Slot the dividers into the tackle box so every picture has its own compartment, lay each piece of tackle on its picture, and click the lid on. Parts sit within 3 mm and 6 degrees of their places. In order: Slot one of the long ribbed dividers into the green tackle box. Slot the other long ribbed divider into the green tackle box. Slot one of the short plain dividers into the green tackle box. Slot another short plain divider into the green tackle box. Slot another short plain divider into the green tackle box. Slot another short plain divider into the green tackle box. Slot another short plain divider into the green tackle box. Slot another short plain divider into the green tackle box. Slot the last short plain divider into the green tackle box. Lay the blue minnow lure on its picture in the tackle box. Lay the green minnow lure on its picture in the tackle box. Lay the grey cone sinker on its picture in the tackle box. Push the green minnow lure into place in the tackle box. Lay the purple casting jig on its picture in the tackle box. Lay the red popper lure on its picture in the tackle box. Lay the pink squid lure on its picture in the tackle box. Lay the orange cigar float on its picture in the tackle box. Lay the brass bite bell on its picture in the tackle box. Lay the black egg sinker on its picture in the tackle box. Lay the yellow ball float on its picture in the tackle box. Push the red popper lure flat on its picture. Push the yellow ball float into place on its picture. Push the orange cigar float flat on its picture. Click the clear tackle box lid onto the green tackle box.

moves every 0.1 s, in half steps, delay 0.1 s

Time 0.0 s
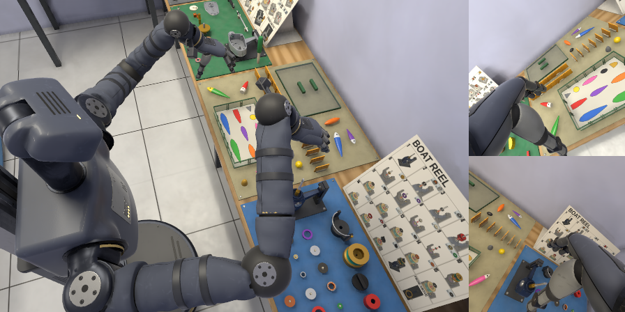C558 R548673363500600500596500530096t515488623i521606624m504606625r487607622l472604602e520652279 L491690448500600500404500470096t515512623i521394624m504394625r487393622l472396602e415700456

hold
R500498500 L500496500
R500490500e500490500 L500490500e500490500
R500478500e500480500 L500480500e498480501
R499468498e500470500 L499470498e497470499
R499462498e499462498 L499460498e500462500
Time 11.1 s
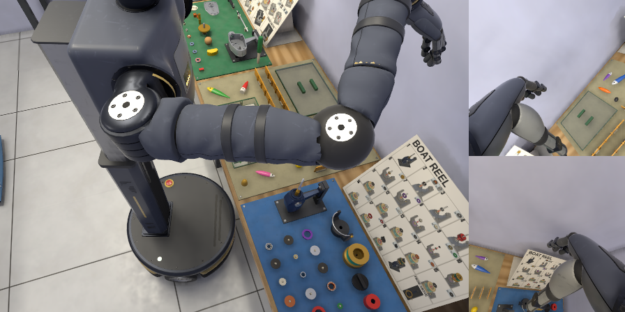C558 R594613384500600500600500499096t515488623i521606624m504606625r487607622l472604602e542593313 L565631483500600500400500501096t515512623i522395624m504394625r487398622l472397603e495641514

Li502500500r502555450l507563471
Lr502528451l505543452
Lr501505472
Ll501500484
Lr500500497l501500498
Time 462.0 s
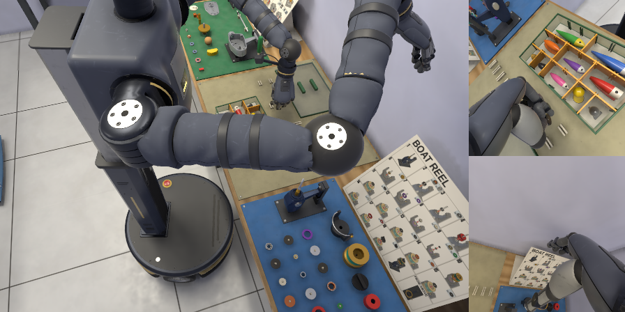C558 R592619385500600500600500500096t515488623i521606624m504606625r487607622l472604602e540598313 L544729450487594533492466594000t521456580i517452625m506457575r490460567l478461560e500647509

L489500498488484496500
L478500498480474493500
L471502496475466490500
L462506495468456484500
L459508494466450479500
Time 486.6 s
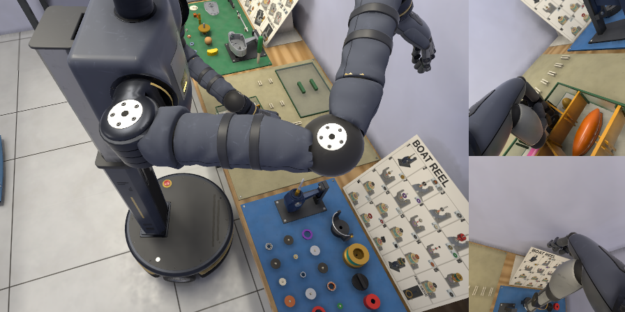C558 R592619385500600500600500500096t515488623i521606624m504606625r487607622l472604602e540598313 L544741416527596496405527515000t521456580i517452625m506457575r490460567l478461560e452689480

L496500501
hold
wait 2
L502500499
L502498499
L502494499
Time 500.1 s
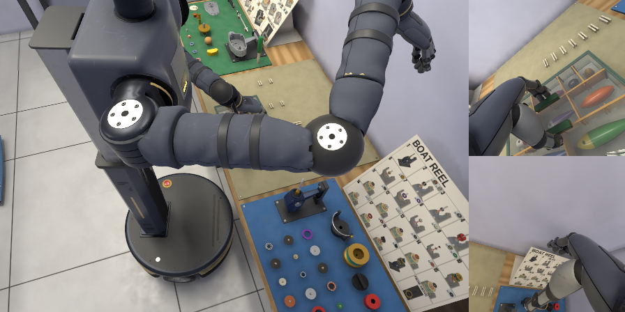C558 R592619385500600500600500500096t515488623i521606624m504606625r487607622l472604602e540598313 L522733427500600500407500464071t514498624i524413625m506413625r490457556l478459551e444688479

Lt501502500i500494500m500494500r500502506l501502505
Lr500501504l500501504
Lr500503504
Lr500502504l500500502
L498500501501500502500
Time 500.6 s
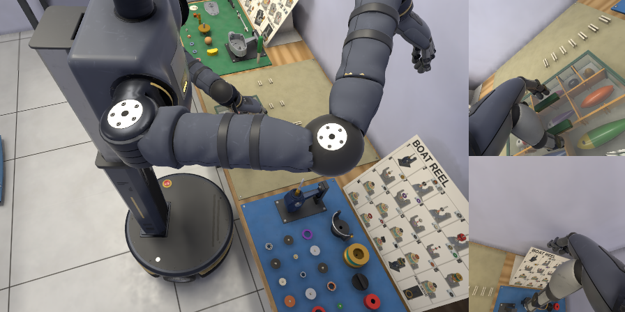C558 R592619385500600500600500500096t515488623i521606624m504606625r487607622l472604602e540598313 L522733427500600500407500464080t515501624i524406626m506406625r490460562l478460556e444688479

L497496499
L497478499500512504500r500500502l501500502
L501456502495528510500
L507438506491542516500r500499501
L509428507491554521500r500499501l500500501
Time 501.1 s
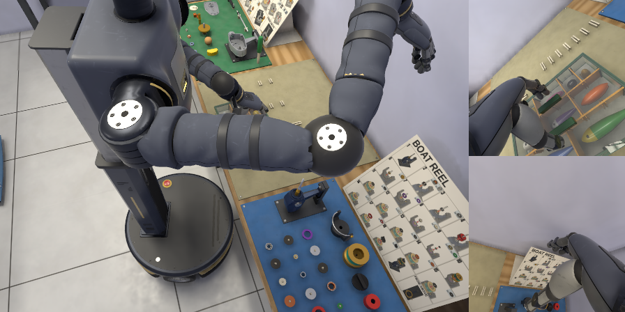C558 R592619385500600500600500500096t515488623i521606624m504606625r487607622l472604602e540598313 L522725427493600498402493481080t515501624i524406626m506406625r490461565l479460558e449685486

L512424508492560524500e583458571
L516422513495562526500
L524434525497564527500
L533450537500564528500l501501501
L538472543503556525500
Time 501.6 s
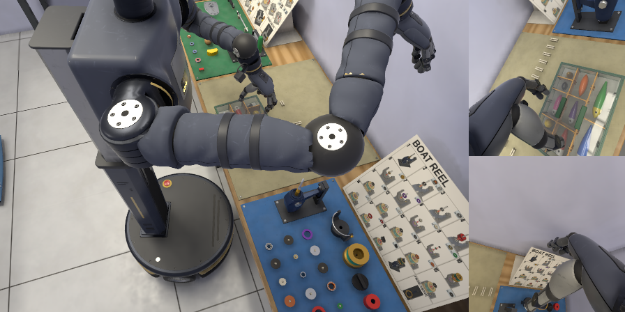C558 R592619385500600500600500500096t515488623i521606624m504606625r487607622l472604602e540598313 L525708432472596504409473532080t515501624i524406626m506406625r490460566l478460559e467676500

L537494542503546520500
L527508532503534514500
L517508521502522510500
L509504512502512506500
hold
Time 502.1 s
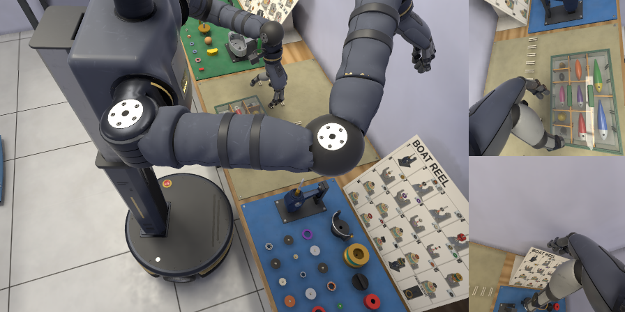C558 R592619385500600500600500500096t515488623i521606624m504606625r487607622l472604602e540598313 L532707441462591518430459558080t515501624i524406626m506406625r490460566l479461560e479668504

hold
hold
hold
hold
hold
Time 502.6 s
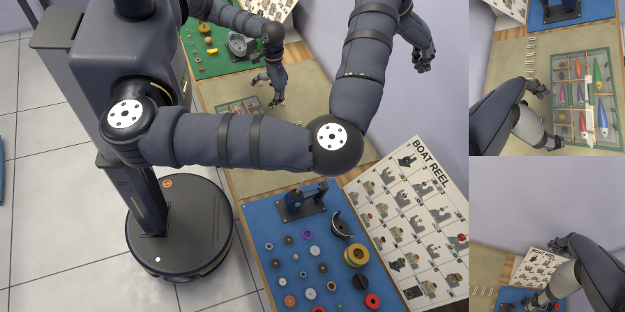C558 R592619385500600500600500500096t515488623i521606624m504606625r487607622l472604602e540598313 L532707441462591518430459559080t515501624i524406626m506406625r490460566l479461560e480668504

hold
hold
hold
hold
hold
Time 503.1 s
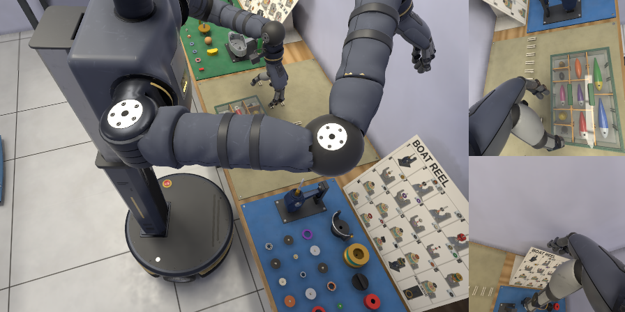C558 R592619385500600500600500500096t515488623i521606624m504606625r487607622l472604602e540598313 L532707441462591518430459559080t515501624i524406626m506406625r490460566l479461560e480668504

done
